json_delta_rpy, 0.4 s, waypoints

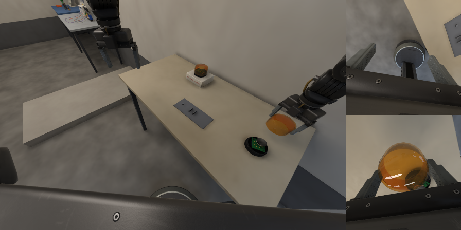R 461 -468 110, 1 0 -100, -90 -43 -1, 95. L 571 239 297, 0 0 -100, 0 -100 0, 110. Camera 126 5 535, 63 5 -78, 7 -100 0

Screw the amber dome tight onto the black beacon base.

{"right": {"position": {"x": -68.5, "y": 81.5, "z": -3.5}, "rotation": {"roll": 0.3, "pitch": 0.5, "yaw": 30.3}, "grip": 0.78}, "left": {"position": {"x": 0.1, "y": 0.6, "z": -0.2}}}
